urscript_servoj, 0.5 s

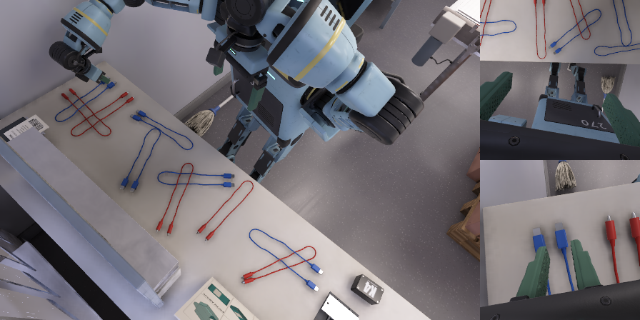R joints 110 48 -126 68 -75 93 -1, 445 -473 66, -48 -15 -87, -29 96 -1, 27. L joints 159 29 -98 92 -41 107 -113, 340 133 520, 0 0 -100, 0 -100 0, 110. Torso joints 489. Base. Camera 685 452 1008, -42 -30 -86, -76 63 15
servoj([1.9257, 0.8437, -2.1938, 1.1919, -1.3040, 1.6193, -0.0261]) # right
rq_move(192) # right
servoj([2.7740, 0.5112, -1.7111, 1.6002, -0.7196, 1.8670, -1.9790]) # left
rq_move(0) # left
set_torso([0.489])
set_base([0.000, 0.000, 0.0000])

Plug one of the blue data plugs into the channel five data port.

servoj([1.7893, 0.8234, -2.1502, 1.1282, -1.3300, 1.5817, -0.0301]) # right
rq_move(199) # right
servoj([2.7679, 0.5117, -1.7137, 1.6023, -0.7217, 1.8634, -1.9804]) # left
set_torso([0.490])
set_base([0.000, 0.000, 0.0001])
